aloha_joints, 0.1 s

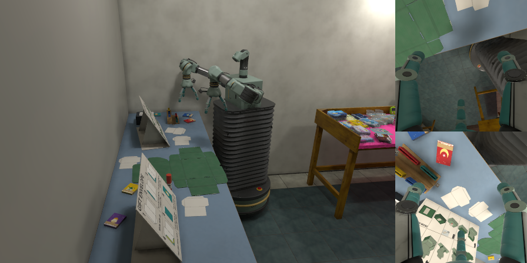R joints 114 32 -91 108 -106 116 127, 435 -128 246, 0 0 -100, 0 100 0, 142, tips 0 -82 147, 71 41 147, -71 41 147. L joints 113 53 -81 119 -114 135 -69, 379 245 272, 0 0 -100, 0 -100 0, 142, tips 0 82 147, 71 -41 147, -71 -41 147. Torso joints 255. Base. Camera 1151 1915 896, -34 -85 -40, -93 37 0
[1.967, 0.917, -1.409, 2.077, -1.992, 2.352, -1.202, 1.00, 0.000, 0.082, 0.147, 0.071, -0.041, 0.147, -0.071, -0.041, 0.147, 1.986, 0.566, -1.593, 1.881, -1.854, 2.029, 2.221, 1.00, 0.000, -0.082, 0.147, 0.071, 0.041, 0.147, -0.071, 0.041, 0.147, 0.255, 0.000, 0.000, 0.000]

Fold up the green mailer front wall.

[1.967, 0.921, -1.410, 2.076, -1.993, 2.351, -1.206, 1.00, 0.000, 0.082, 0.147, 0.071, -0.041, 0.147, -0.071, -0.041, 0.147, 1.986, 0.562, -1.594, 1.879, -1.854, 2.029, 2.222, 1.00, 0.000, -0.082, 0.147, 0.071, 0.041, 0.147, -0.071, 0.041, 0.147, 0.255, 0.001, 0.015, -0.007]
